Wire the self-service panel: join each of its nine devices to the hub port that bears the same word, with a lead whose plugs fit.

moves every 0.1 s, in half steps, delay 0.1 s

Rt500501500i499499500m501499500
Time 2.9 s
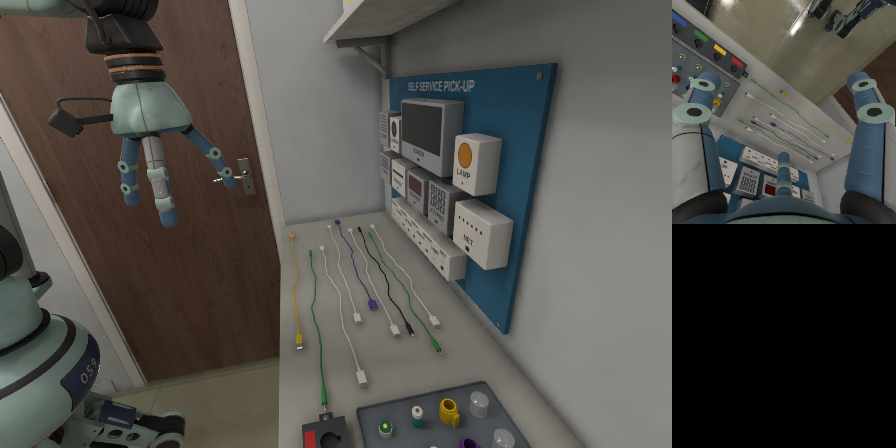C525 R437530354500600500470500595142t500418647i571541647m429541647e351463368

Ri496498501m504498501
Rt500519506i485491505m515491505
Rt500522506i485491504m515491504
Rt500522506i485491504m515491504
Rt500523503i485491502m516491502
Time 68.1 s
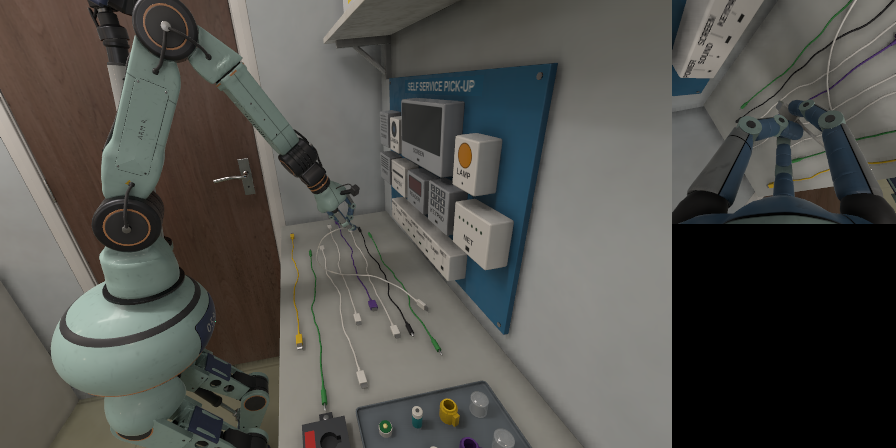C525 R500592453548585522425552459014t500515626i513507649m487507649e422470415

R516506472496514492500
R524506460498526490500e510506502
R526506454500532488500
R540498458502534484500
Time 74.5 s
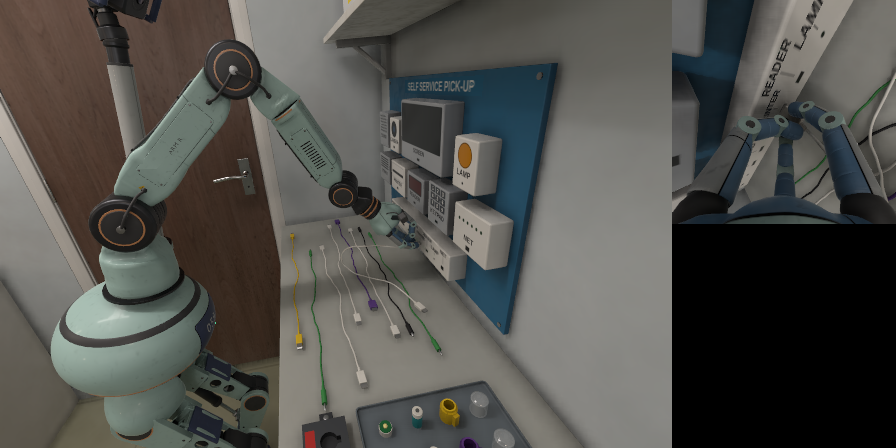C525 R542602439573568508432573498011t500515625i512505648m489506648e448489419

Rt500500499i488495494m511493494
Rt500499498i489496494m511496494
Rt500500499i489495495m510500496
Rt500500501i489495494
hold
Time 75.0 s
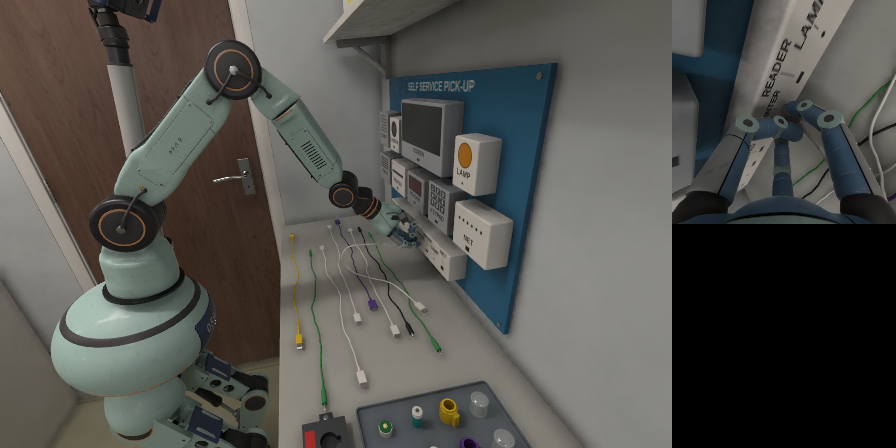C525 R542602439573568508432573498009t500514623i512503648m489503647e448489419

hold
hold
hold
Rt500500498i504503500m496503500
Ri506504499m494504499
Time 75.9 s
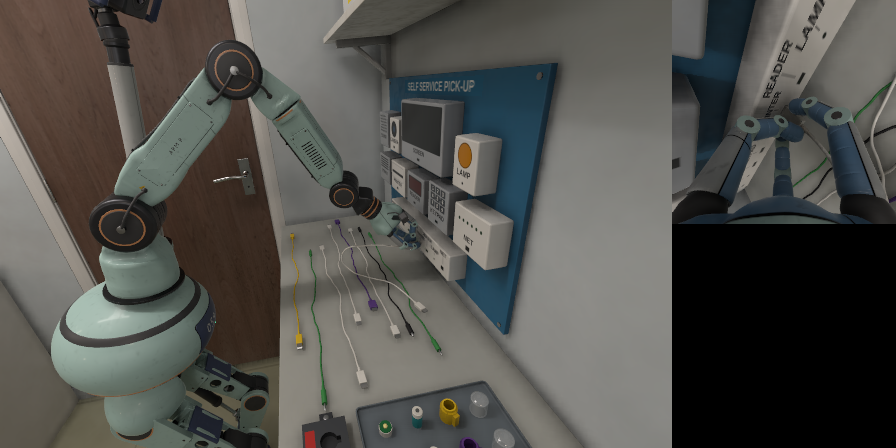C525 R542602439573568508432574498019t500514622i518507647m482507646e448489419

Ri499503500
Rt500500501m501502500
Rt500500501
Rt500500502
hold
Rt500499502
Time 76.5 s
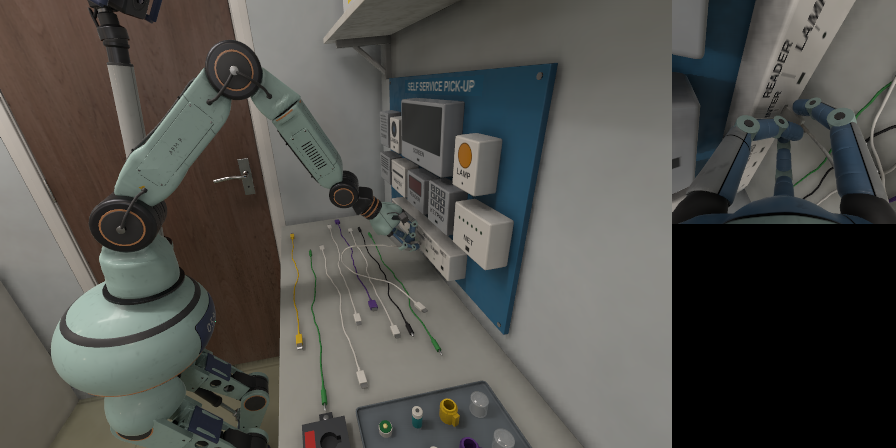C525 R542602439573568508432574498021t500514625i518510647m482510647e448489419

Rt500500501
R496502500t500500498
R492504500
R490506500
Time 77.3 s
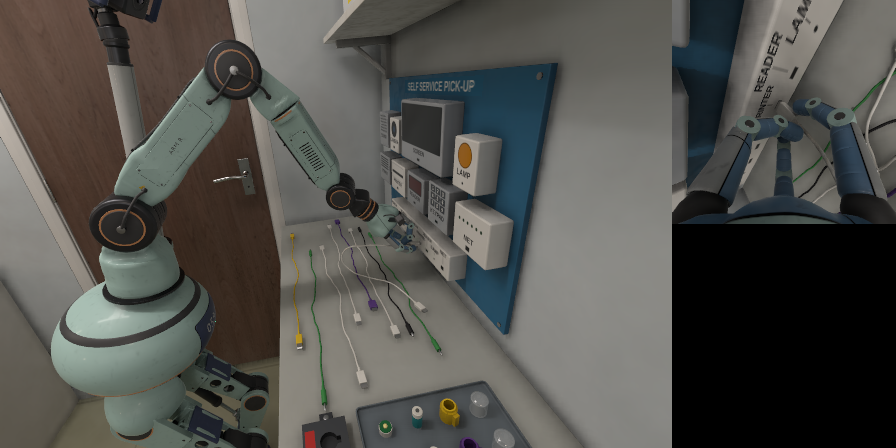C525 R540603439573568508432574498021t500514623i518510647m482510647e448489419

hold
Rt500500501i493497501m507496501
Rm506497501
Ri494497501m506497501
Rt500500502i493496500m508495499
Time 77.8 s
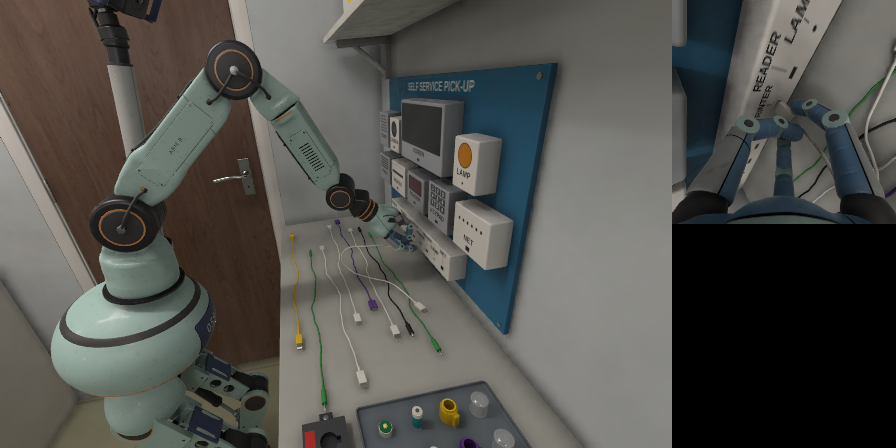C525 R540603439573568508432573498016t500515623i515509650m486508648e448489419

Ri491496498
Rt500499502m509495497
Ri491497497m510496497
Rt500500498
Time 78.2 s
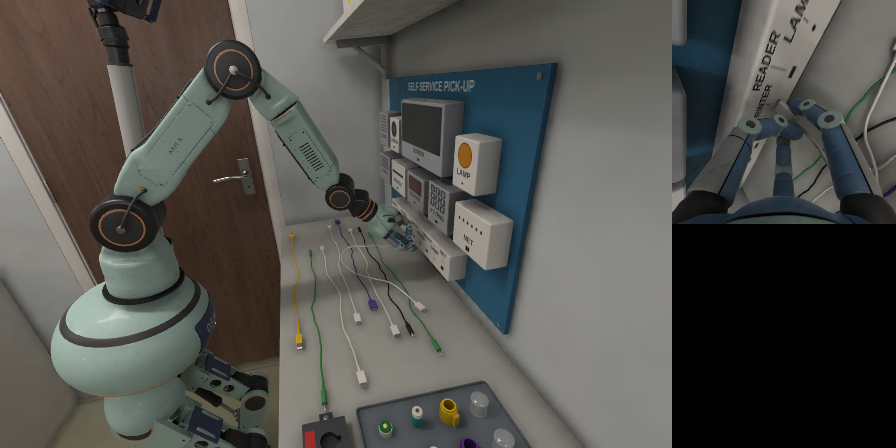C525 R540603439573568508432573498014t500514624i515507651m488506650e448489419

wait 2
R504500500
R506500500
R508500500
R510500500
R510500500
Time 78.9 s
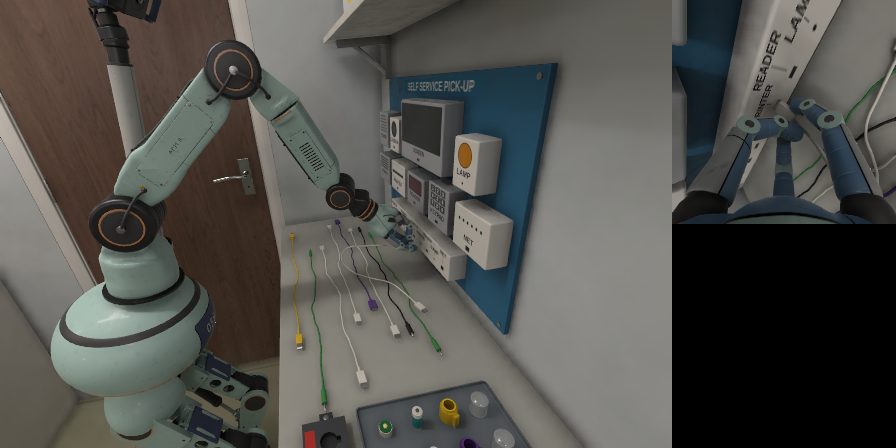C525 R540603439573568508432573498014t500514623i515507651m488507650e448489419

R510500502
hold
R506498500
hold
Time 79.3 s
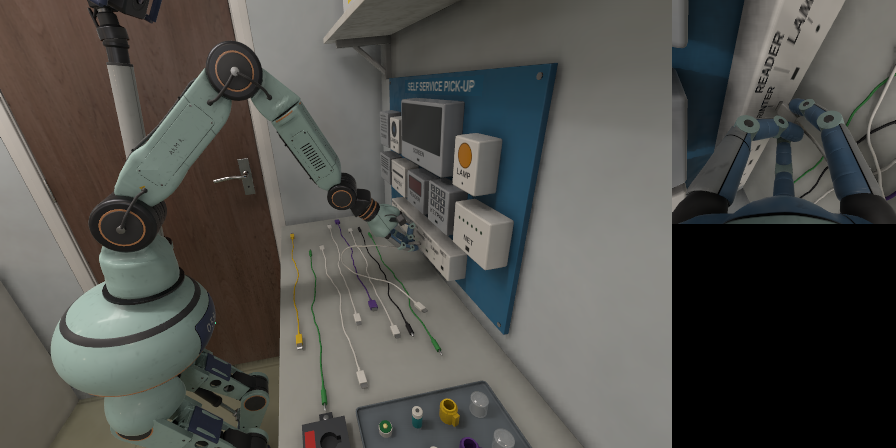C525 R541603439573568508432573498013t500514623i515507651m488507650e448489419

hold
R502500500
R498500500
R496500498
R494498498
R494498498
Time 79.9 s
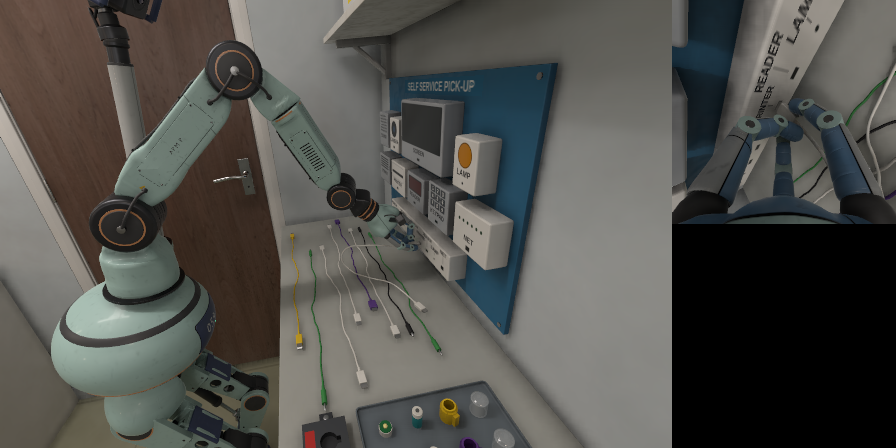C525 R540603439573568508432574498013t500514623i515506651m488505650e448489419

R492500500
hold
hold
hold
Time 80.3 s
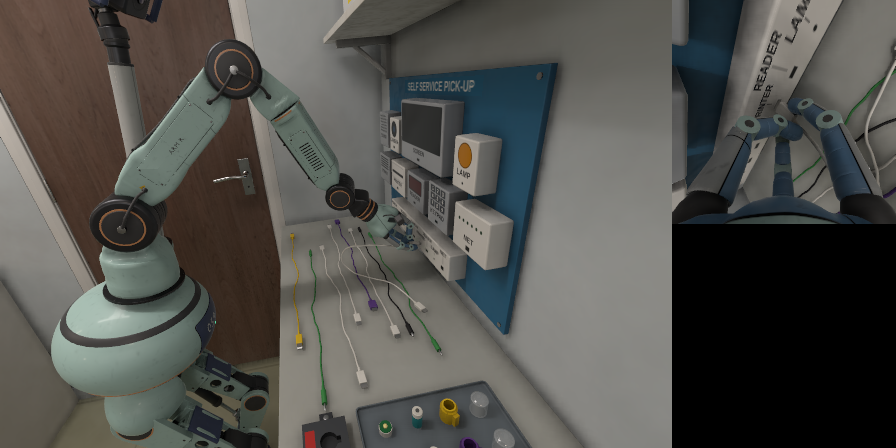C525 R540603439573567508432574498012t500514624i515505651m488504650e447489419

Ri496500498m504499498
Ri503502501m494503501
Rt500501500i504503500m493504500
Rt500500501i505503501m494505500
Ri502502499m497503499
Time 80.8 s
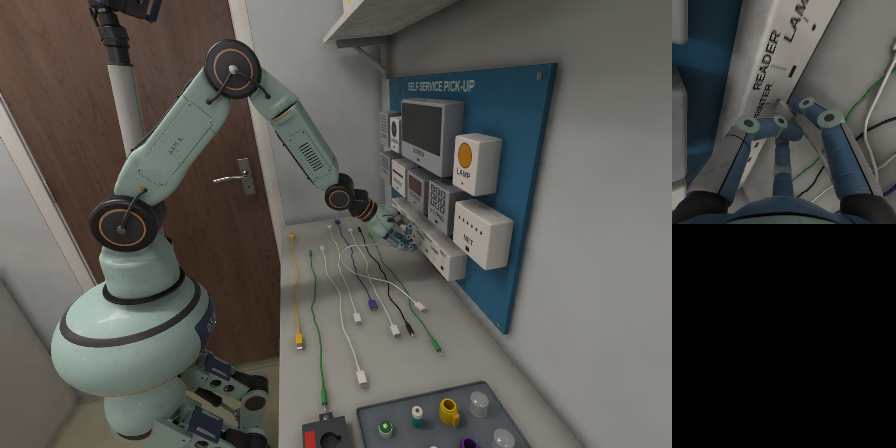C525 R539603439573568508432574498019t500514624i518507651m483507650e447489419

Rt500500501i500502498m500502498
Rt500500502i501503498
Rt500500501i500502498m500501498
Rt500500498i499501498
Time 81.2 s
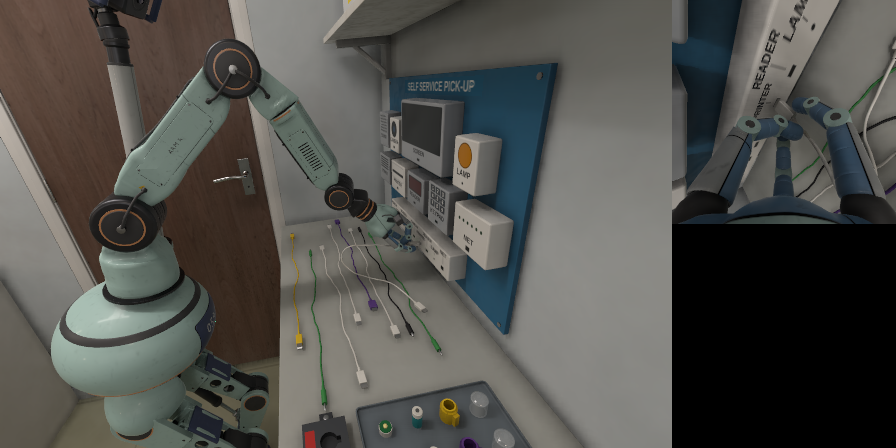C525 R539603439573568508432574498021t500515625i519510649m482509648e447489419

hold
Rt500500498
Rt500500499
hold
R498500500
R492500498
R484500496
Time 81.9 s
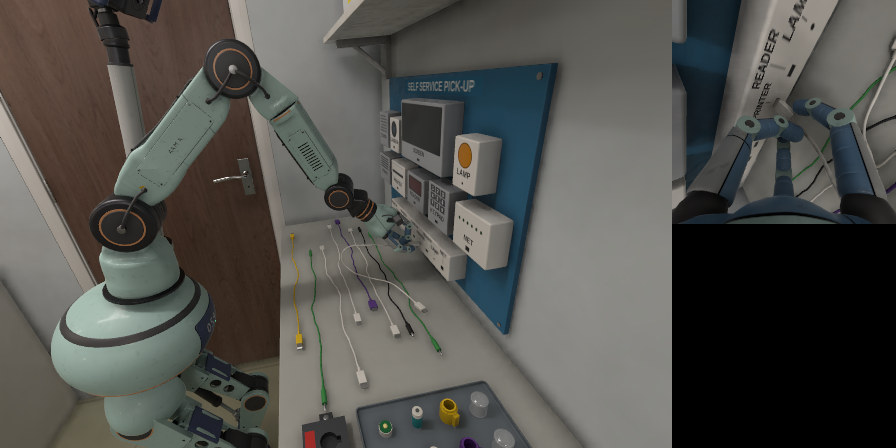C525 R539603438573568508432573498021t500515622i518510647m482510647e447488419

R482498496t500500501
R482498496
R490500498t500500502
hold
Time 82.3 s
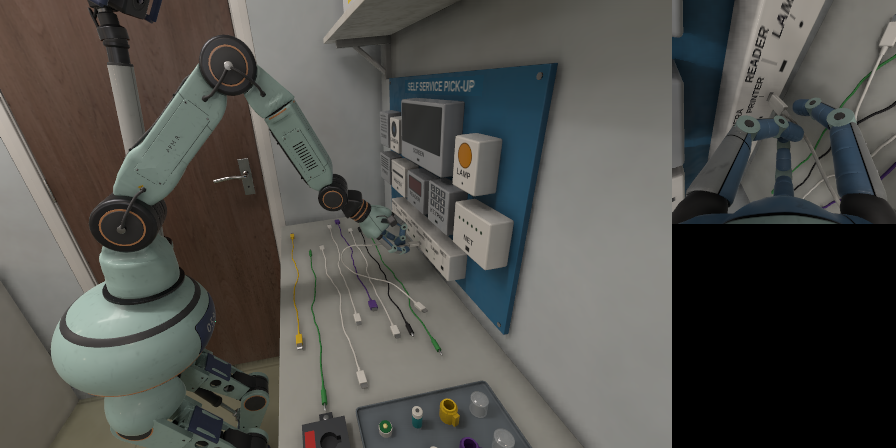C525 R535603438573568508432574498021t500515624i518510647m482510647e446487419

Rt500499502
hold
Rt500499502i493496500m507496500
Rt500500501i494497501m507497501
Rt500501497i493496500m507497500
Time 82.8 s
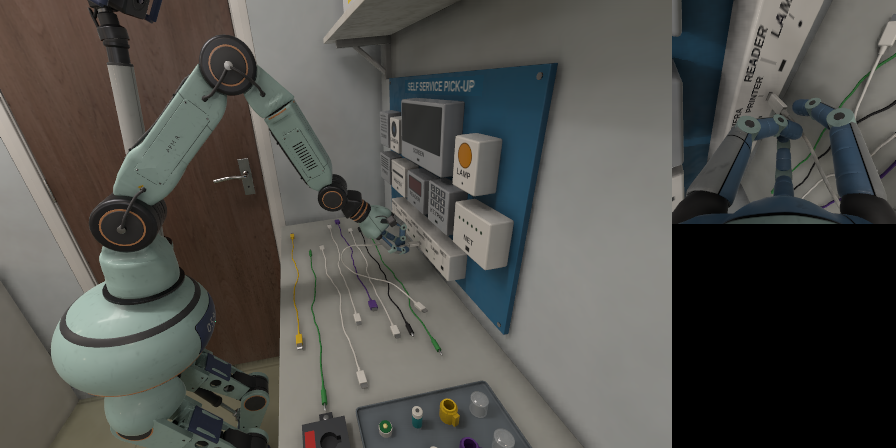C525 R535603438573568508432574498016t500514626i515508648m485508647e446487419

Rt500500498i493496499m507496499
Rt500500498
Rt500500498
Ri496498498m505497498
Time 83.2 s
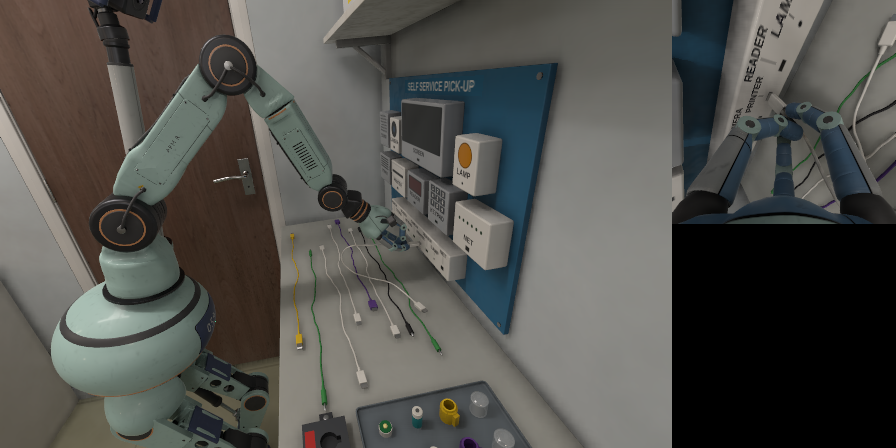C525 R535603438573568508432573498007t500514623i509505648m490505648e446487419

Ri494498497m508497497
Ri492497496m510496496
Rt500500501i490497495m511496495
Ri488498494m512496494
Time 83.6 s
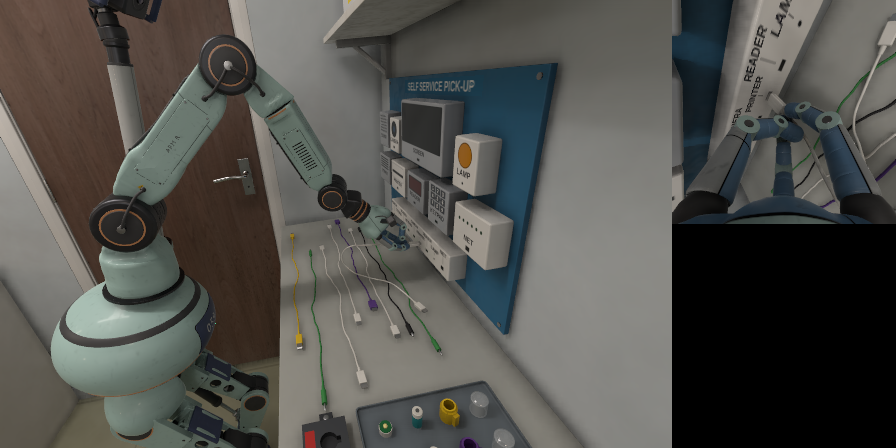C525 R535603438573568508432573498006t500514622i509504647m492504647e446487419

Rt500500501i487498493m512497493
hold
hold
R504500500
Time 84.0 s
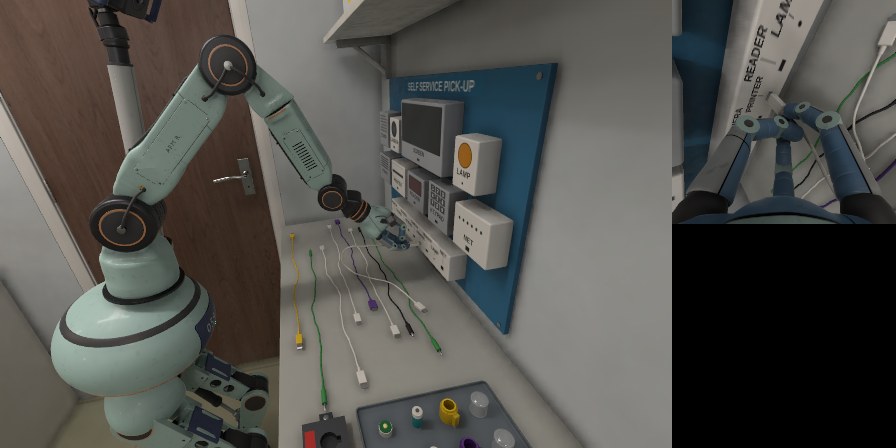C525 R535603438573568508432573498006t500515623i509503647m492504647e446487419

R506500502
R508500502
R510500502t500500499i498500500m501500500
R514500500i496500500m502500500
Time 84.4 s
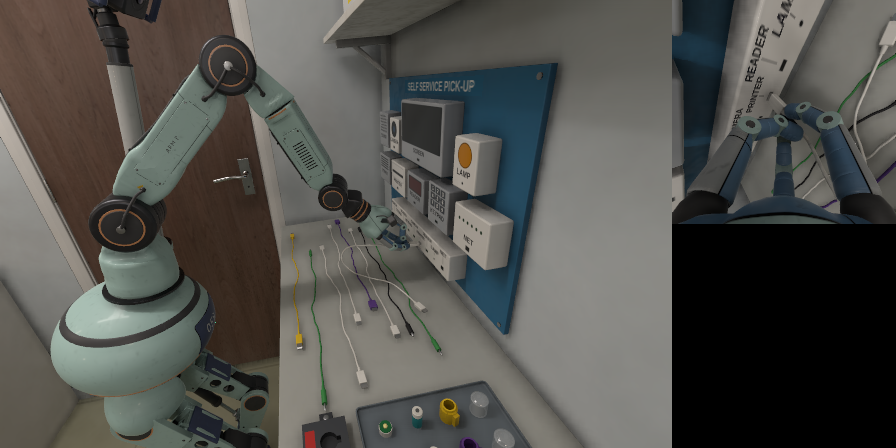C525 R536603438573568508432573498007t500514623i509505647m492505647e446487419

R514500500i494499499m503498499
Ri492497498m505495498
R508500502i491494496m507491496
Ri490492494m509487494
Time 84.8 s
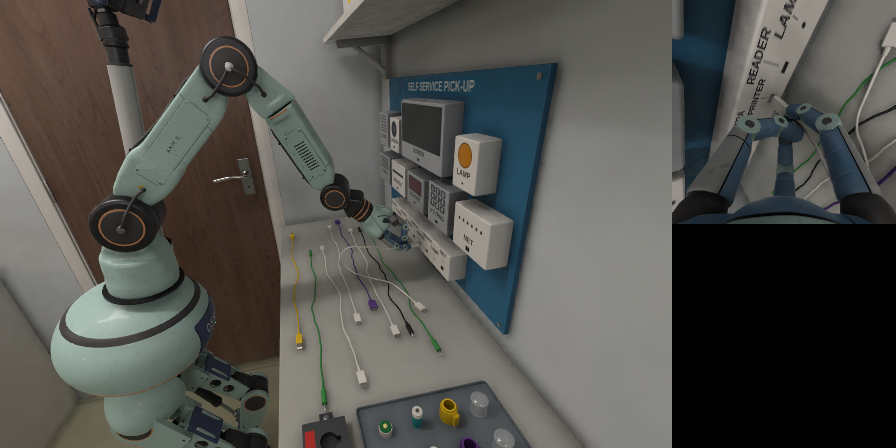C525 R536603438573568508432573498009t500514622i508507648m491508648e446487419

hold
hold
hold
R514498500
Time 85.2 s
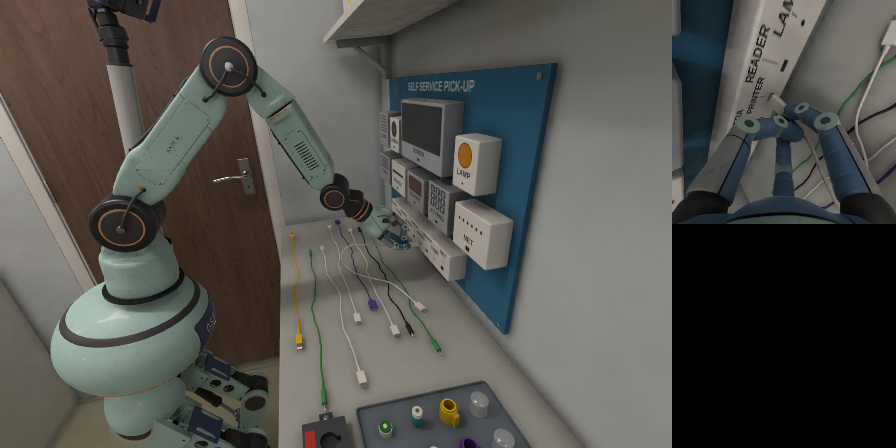C525 R536603438573568508432573498006t500514622i508504648m490504648e446487419

R516498500t500500502i499500499m504499498
R514500500i498501498m506500497
R514500500t500500502i498501497m507500496
Rt500500502i495499497
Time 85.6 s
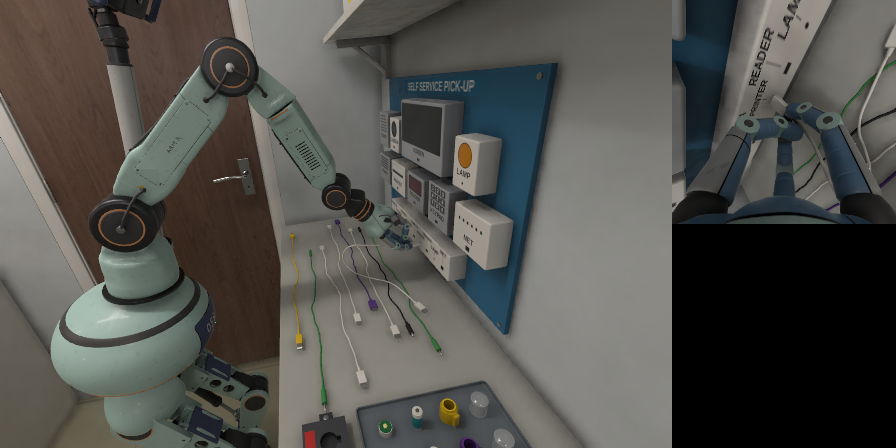C525 R538603438573568508432573498009t500514625i510507647m492508648e447488419

Ri492496495m508493494
Ri489493495m508489494
hold
hold
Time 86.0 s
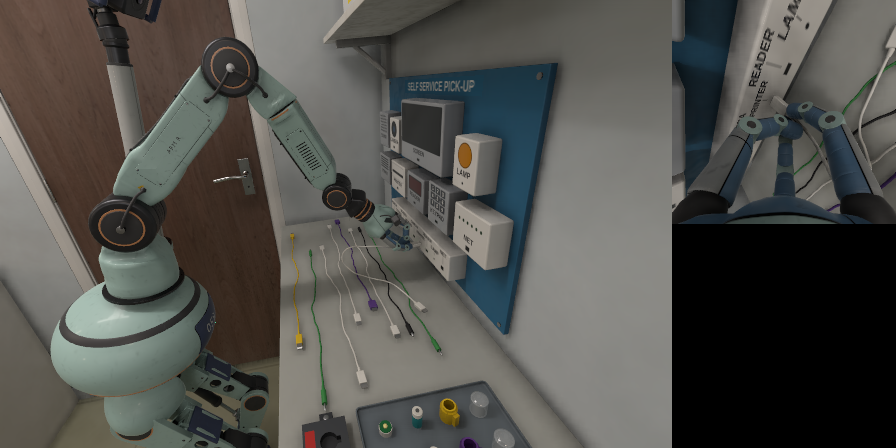C525 R538603438573568508432573498008t500514626i510506647m491507647e447488419

hold
R512500502
Rt500500498i497499499m503497499
R514498502i495498499m505495499
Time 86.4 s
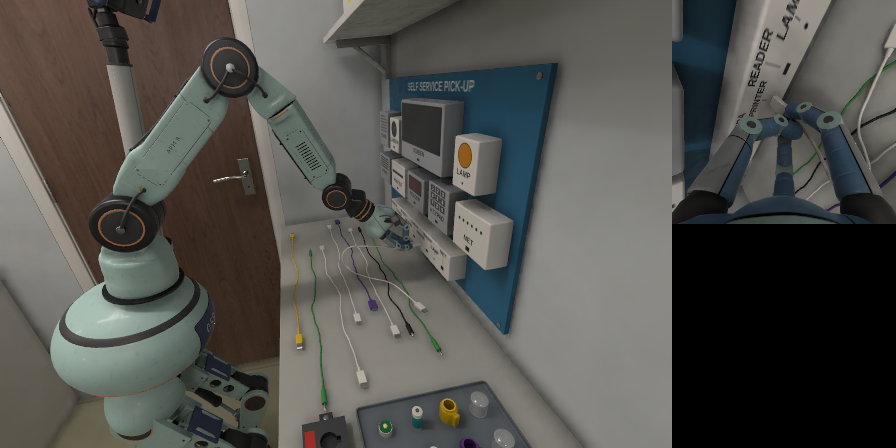C525 R537603438573568508432573498008t500515626i509505647m491506647e447488419

R514500502i493497498m506493499
Ri491494497m505490498
R514502502i490493496m506487496
Ri489491494m507485493
hold
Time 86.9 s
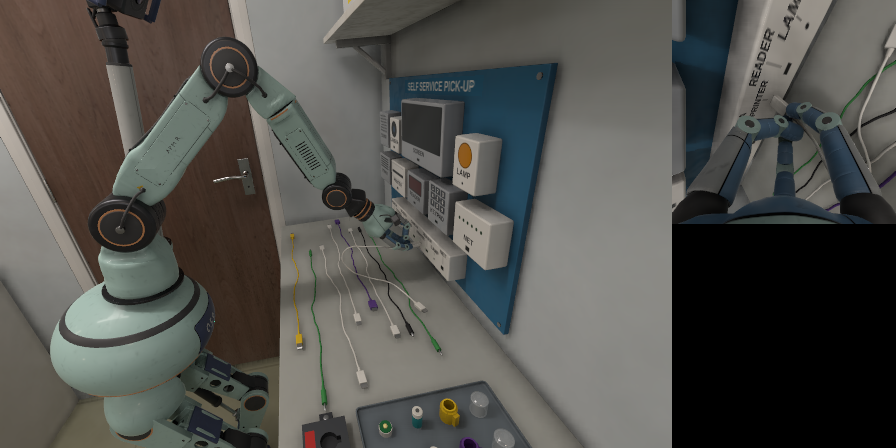C525 R537603438572568508431573498008t500515624i509506649m492507649e447488419

Rt500500501i504503500m496503500
Ri506506500m493506501
Rt500499501m493506501
Rt500499502i509504502m489504503
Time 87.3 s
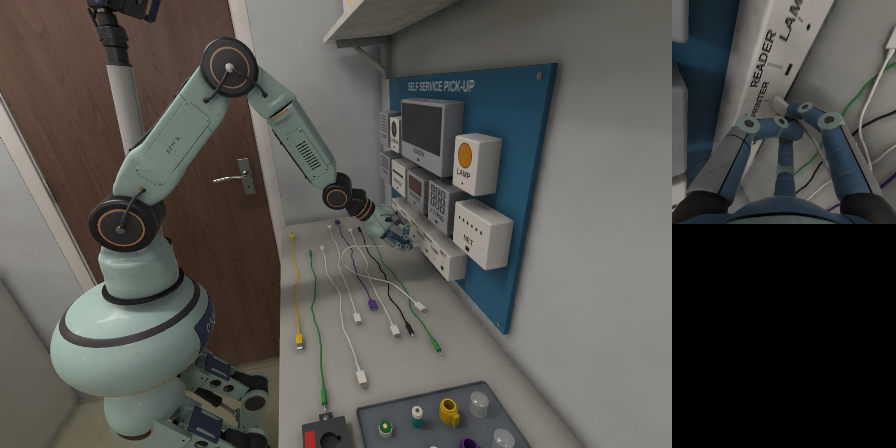C525 R538603438573568508432573498014t500515625i512509648m489511648e447488419

Rt500500501i508500503m493500503
Rt500501498i501494502m501497501
Rt500500498i497496500m505496498
Rt500500498i495498497m504497497
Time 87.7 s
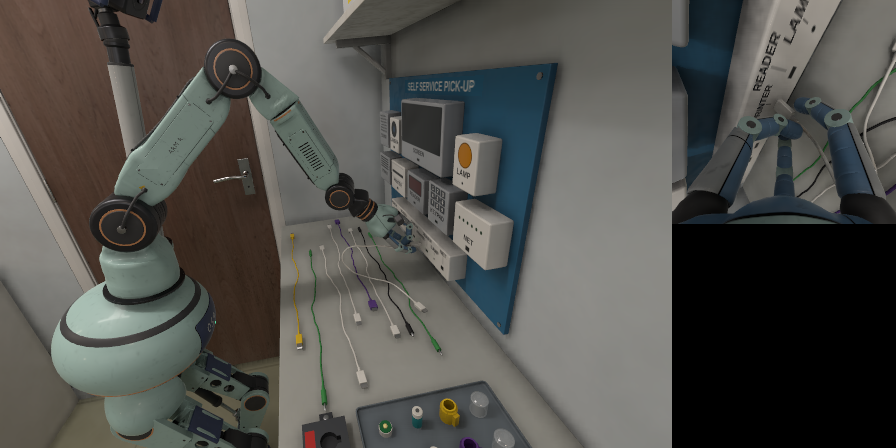C525 R540603438573568508432573498023t500514626i520510651m481512651e447489419

Rt500500498i498502498m500499498
Ri500503498m500499498
Ri500504498
hold
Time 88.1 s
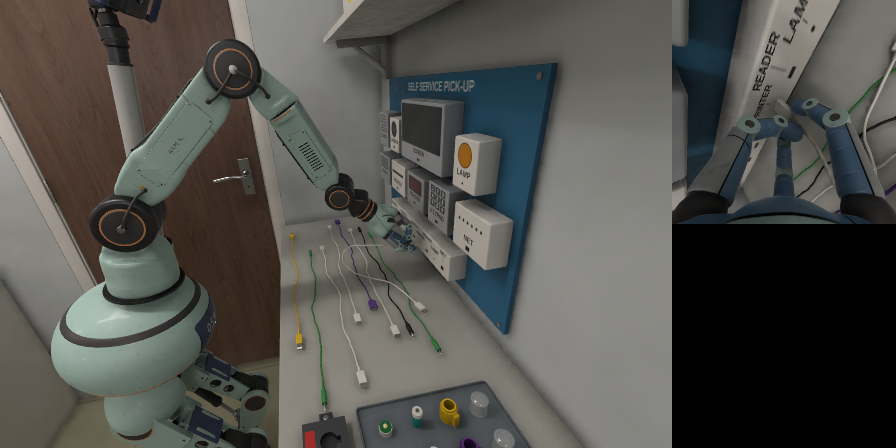C525 R539603438573568508432574498017t500514622i516509648m485509648e447489419

Ri498501497
R496498500t500500501i498498500
R482492496
R468482492500500502500t500500501i499498501
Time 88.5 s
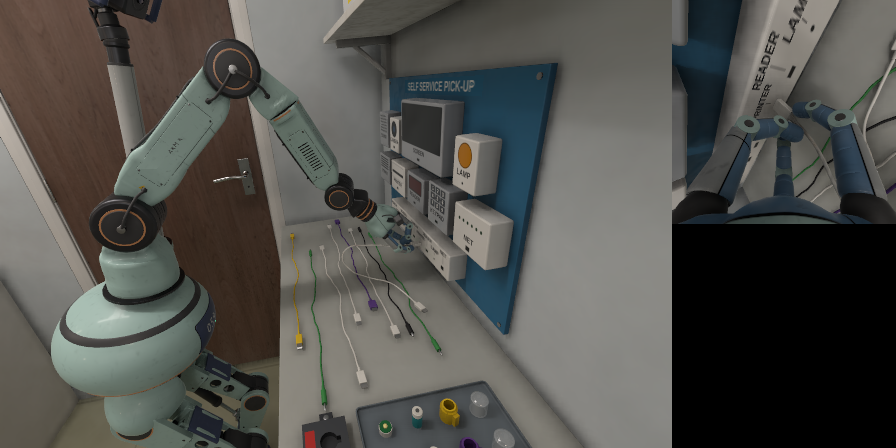C525 R539603438573568508432573498017t500514623i515510646m485508647e446487419

R460466498496496504500t500500501
R456458508492490506500t500500502i500499500
R460472520488484510500
R464494530486478516500t500499502
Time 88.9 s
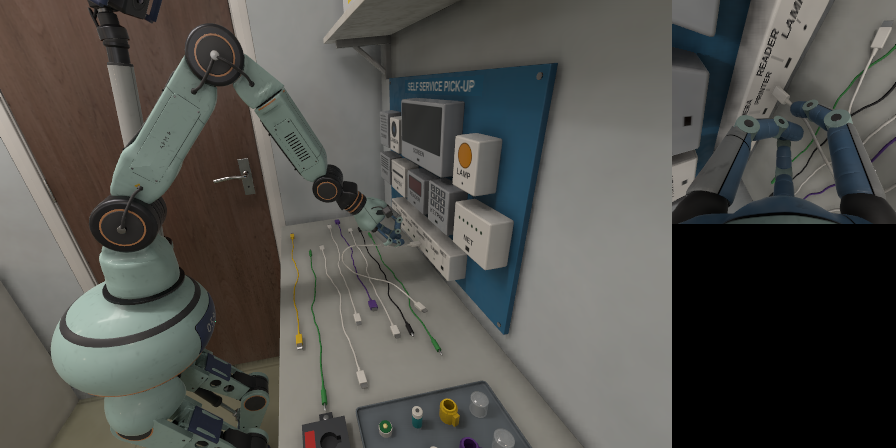C525 R531597438571570509431572494016t500515624i514509647m485508647e440481417

R466506536486474518500t500500501
R466506542488472516500t500500498
R464506544492472514500
R462506546496472516500t500500498
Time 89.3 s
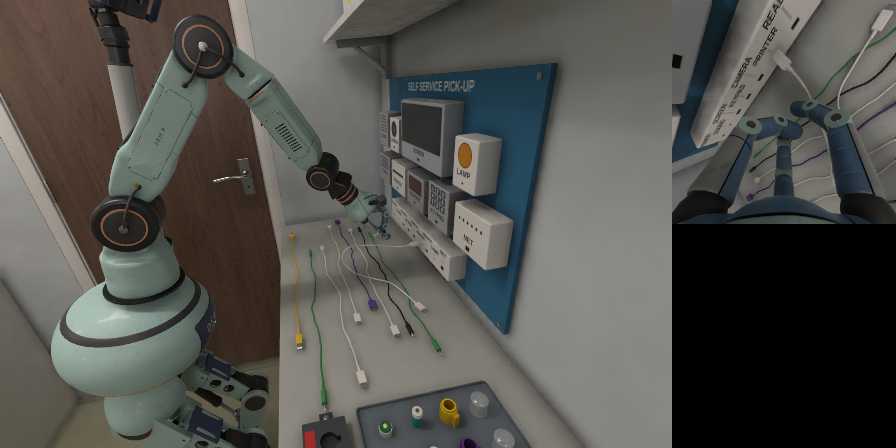C525 R521597447559579514426561471016t500514625i515509647m485508647e435478419

R459504554502474518500t500500499
R459500558508478518500
R461498556506474516500
R464498550502468510500
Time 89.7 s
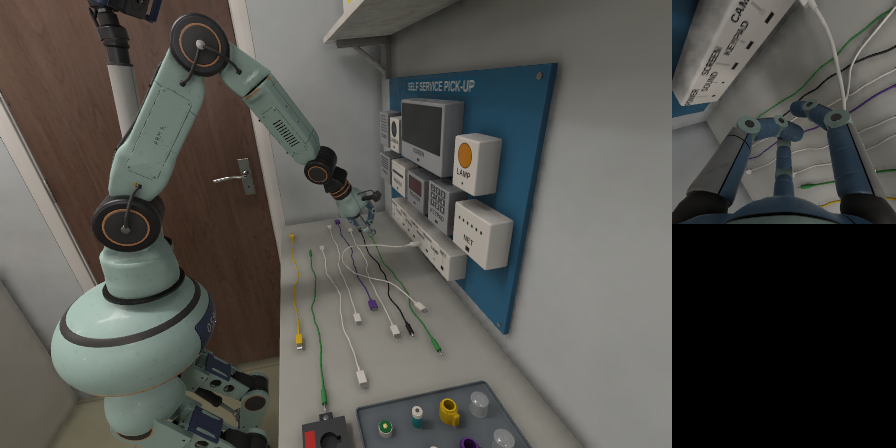C525 R513598458547585524426553459016t500514623i515509647m485508647e433477420

R470498544500466506500
R476498542500468504500t500500501
R482502542498468502500
R488506544498466502500t500500502
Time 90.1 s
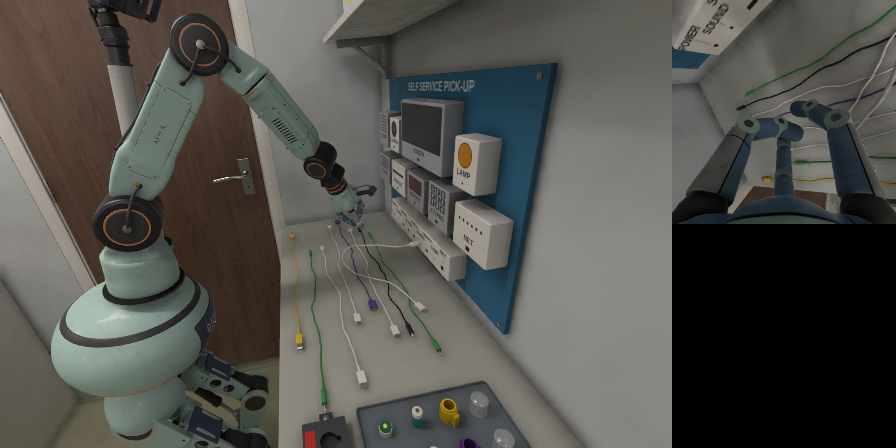C525 R505598468535587534435549442016t500514623i515509647m485508647e433477421

R494510546500466502500
R498514550500464500500t500499502
R502518552500466498500t500500501
R504522552500468498500t500500498
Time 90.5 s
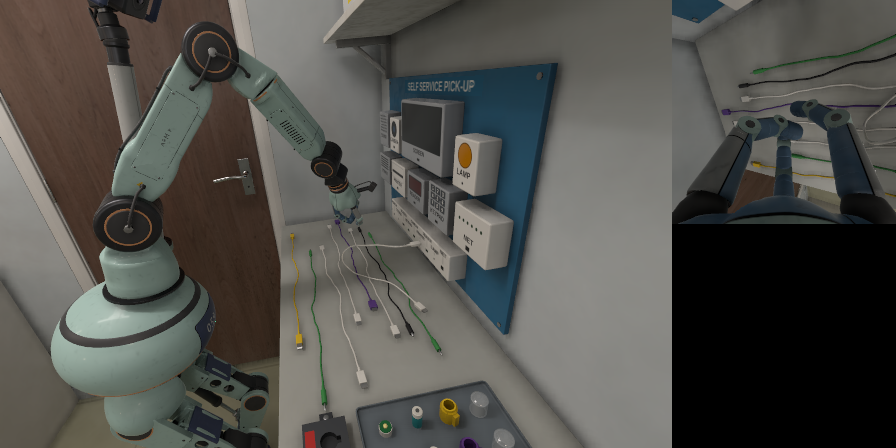C525 R503601480524588542455548425015t500514626i515509647m485508647e438482426

R509528554502466498500
R511532558502466498500t500500498
R515538560504466498500t500500499
R519542560504466498500t500500499
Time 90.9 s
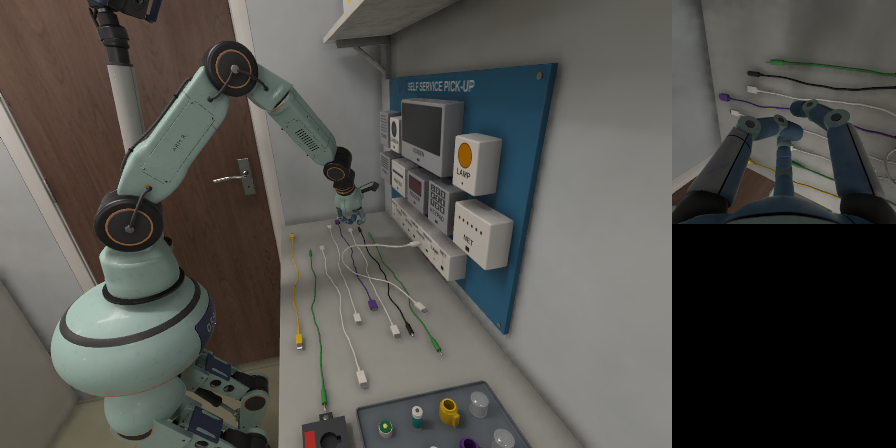C525 R504607493513587547476548416016t500514624i515509647m485508647e445492432

R523546560506466500500
R527548558506468502500
R534550548506468500500
R542550536504470500500t500500501
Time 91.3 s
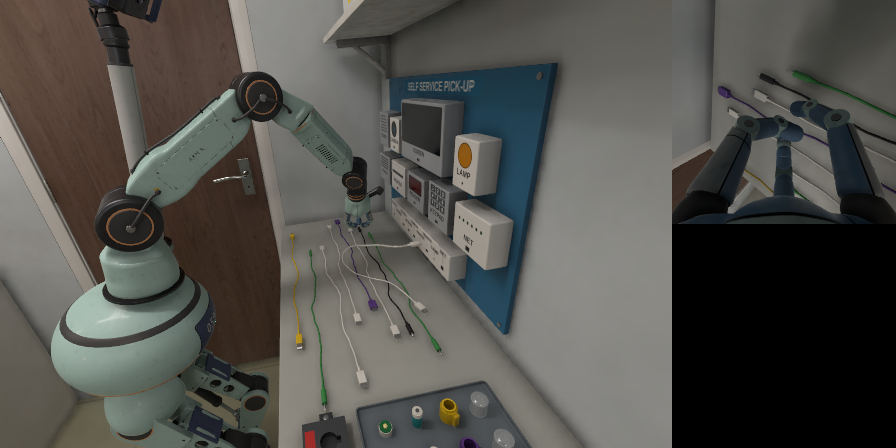C525 R509617506500586551498551414016t500514623i515509647m485508647e455509440

R544542516502476498500
R536530500500484498500t500500501
R522516496500492498500t500500502
hold
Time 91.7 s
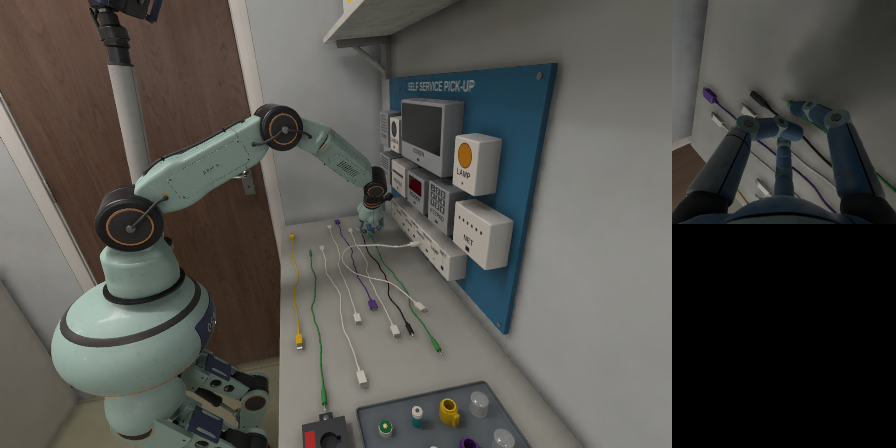C525 R517626509492586551513551415016t500514624i515509647m485508647e461522441

Rt500500502
Rt500500501
Rt500500498
R498504502t500500498
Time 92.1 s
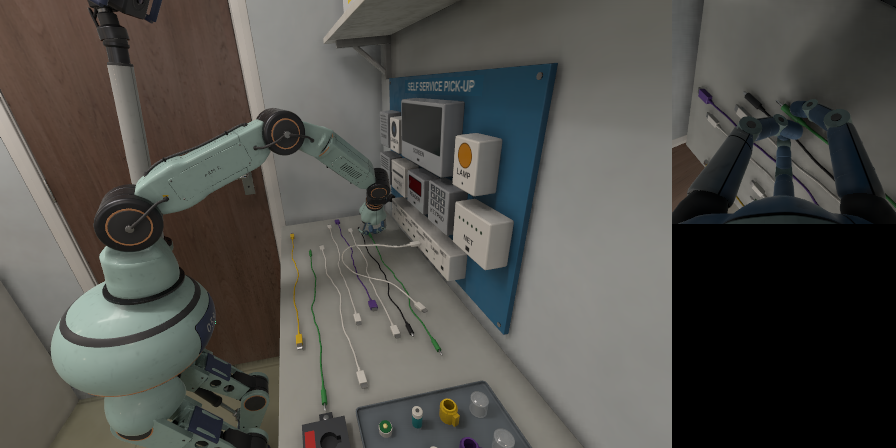C525 R517626509492586551513552415016t500514626i515509647m485508647e461522441

R498508502t500500498
R498512502t500500498
R498514500
R500512500
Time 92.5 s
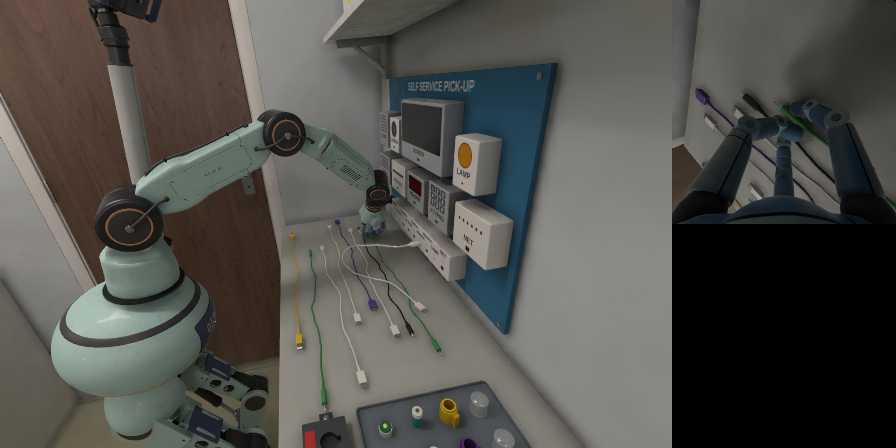C525 R517628509492586551513552415016t500514623i515509647m485508647e461523442

R500506500
R500504500t500500501i501501500m499501500
Ri502502500m499503499
Rt500500501m498504499
Ri503503501m498505500
Rt500500501i493497500m507498500
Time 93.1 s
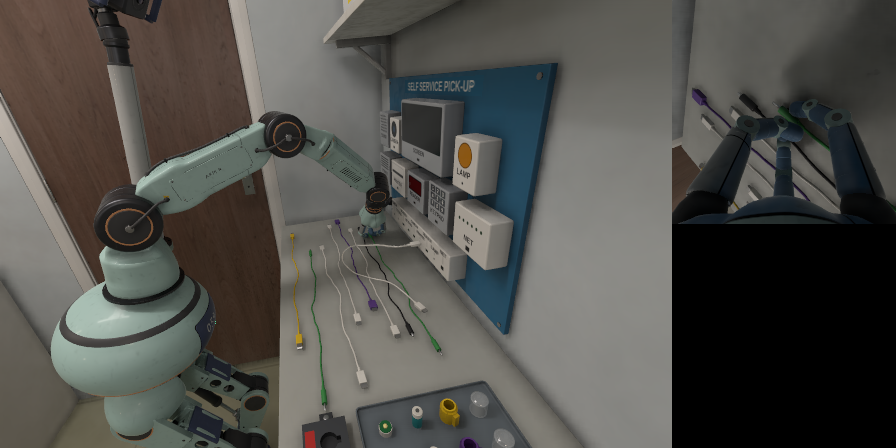C525 R517629509492586551513552415016t500514624i515508646m485509645e461524442

Rt500500502i493498500
Ri494498500m506498500
Rm503500500
Rt500500498i497500500m502501500
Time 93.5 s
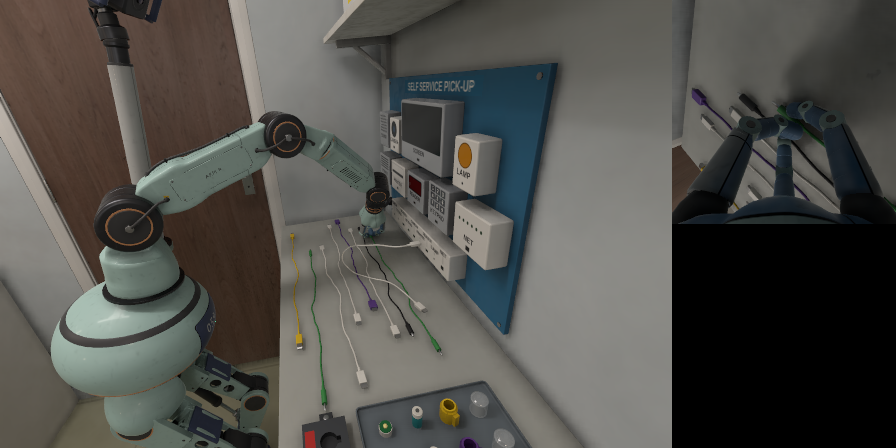C525 R517629509492586551513552415010t500514624i511506647m489507646e461524442

Ri497501500
Rt500500498
Ri498501500
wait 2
R496492500
R492478500
R486466498502506500500t500500501
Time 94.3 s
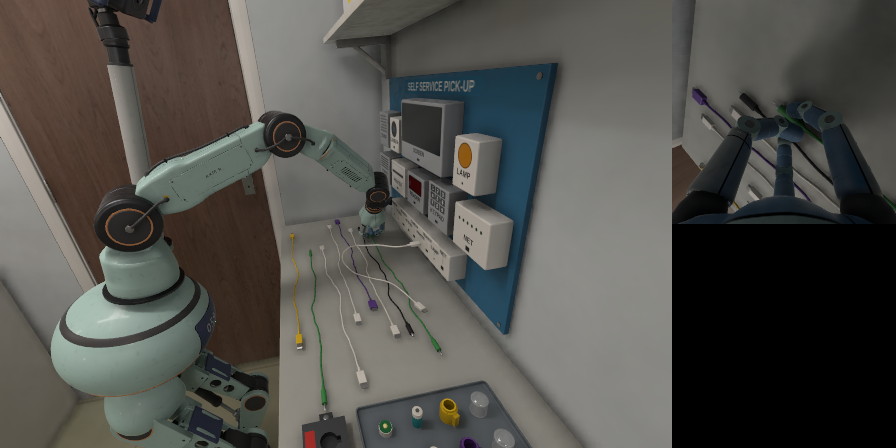C525 R516627509492586551513552415010t500515623i510506648m490508647e460522442

R478458494504514500500i498500500
R470458492506520500500t500500501m501500500
R466464492508522502500t500500501
R470472492506518502500t500499502
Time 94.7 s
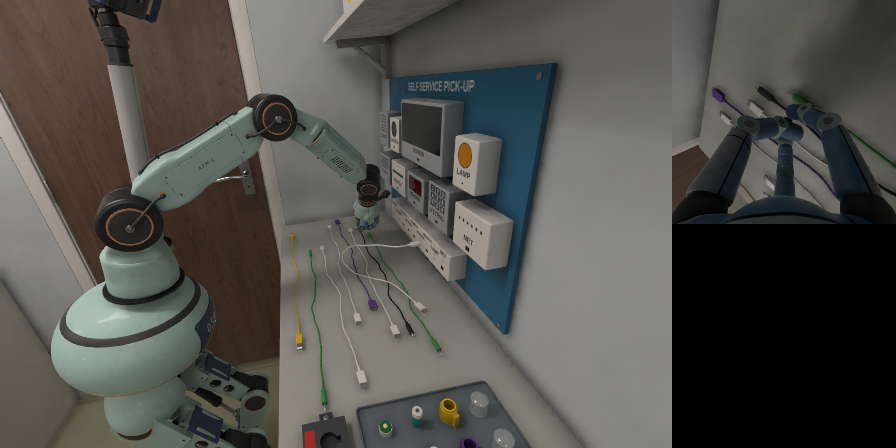C525 R511619508499584555503555417008t500515624i508507648m491508646e455508439

R478482492504514500500
R486492496
Rt500501498
hold
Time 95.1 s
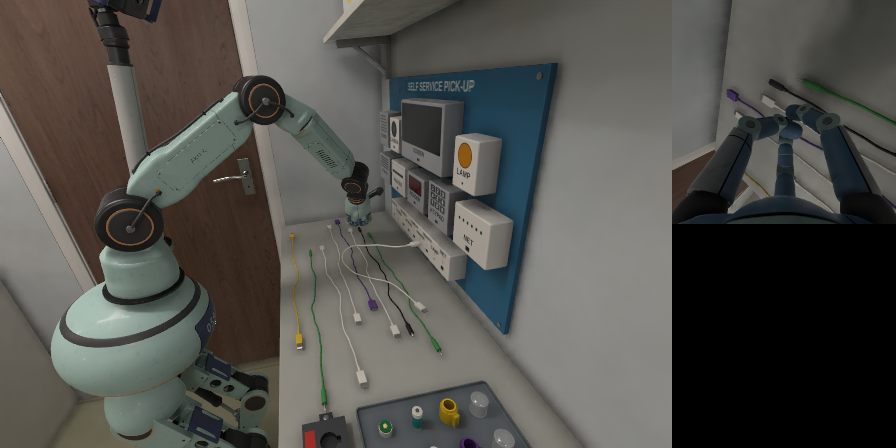C525 R507615506503582557496557418007t500514626i508507647m491508646e452503438

Rt500500498
Rt500508491
Rt500509490
Rt500508491
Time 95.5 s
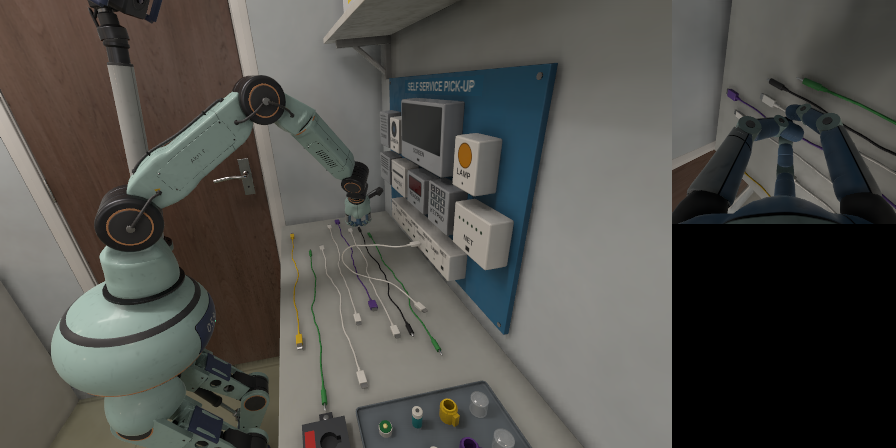C525 R507615506503582557496557418011t500519619i508507647m491508646e452503438

Rt500503494
Rt500502496
Rt500501496
Rt500501496
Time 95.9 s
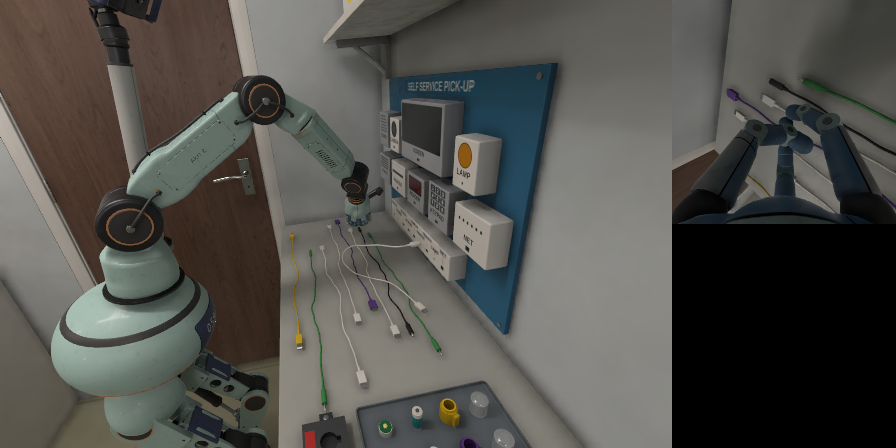C525 R507615506503582557496557418014t500524611i508507647m491508646e452503438

hold
hold
hold
Rt500500501i506501499m495500500
hold
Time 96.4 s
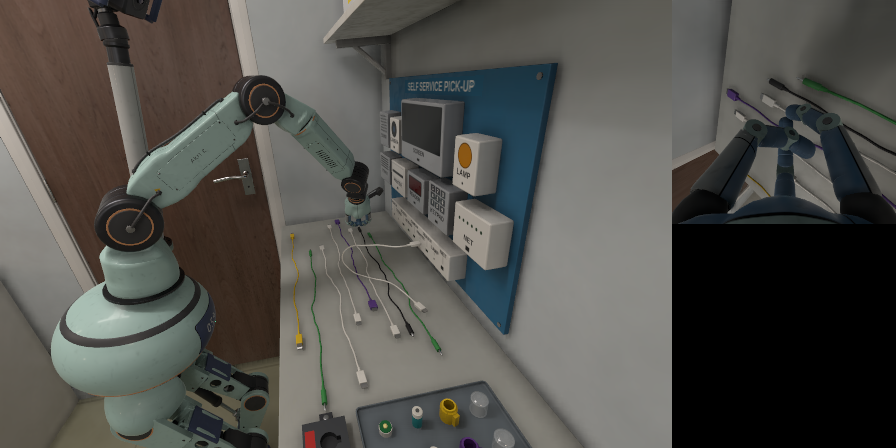C525 R507615506503582557496557418016t500525608i508507647m491508646e452503438

Rt500500502
Rt500500502
Rt500500501
Rt500500498
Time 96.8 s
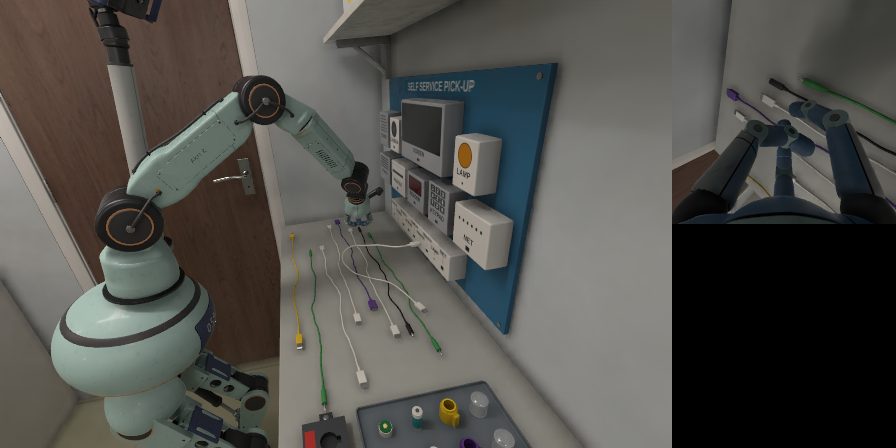C525 R507615506503582557496557418021t500525607i513508647m487508646e452503438

Rt500500497
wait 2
R510510502498494500500
R522520506496488500500t500500501
R536534510496482500500
R542542510494476500500t500500502
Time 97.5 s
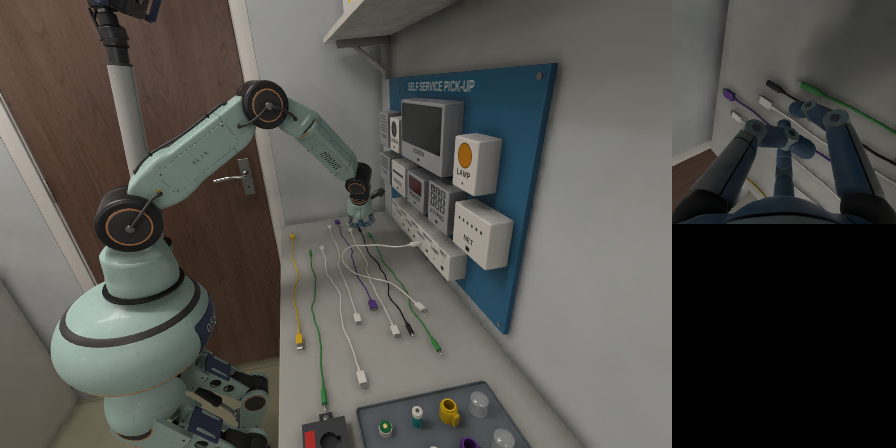C525 R509618507500583556500556417021t500525607i513508647m487508646e454507438

R536538508494478500500t500500502
R526528506496486500500t500500503
R512514504500494500500
R502504500500498498500
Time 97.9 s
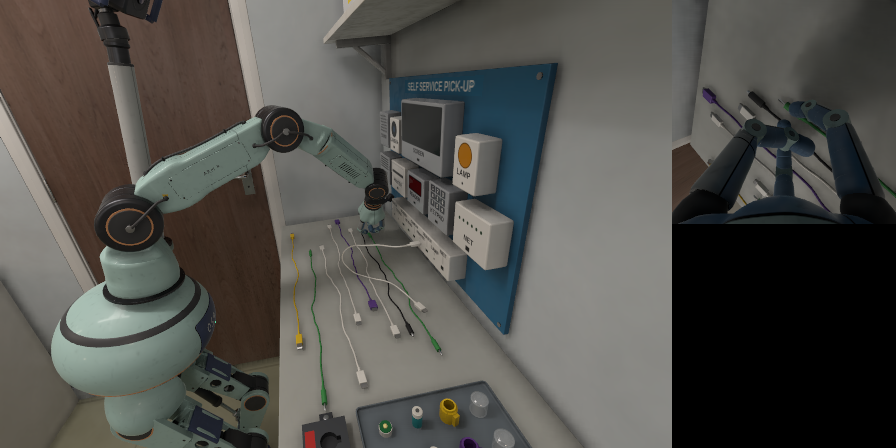C525 R517626509491585552512553416021t500525610i513508647m487508646e461523441

hold
R498500500500500500500
hold
hold
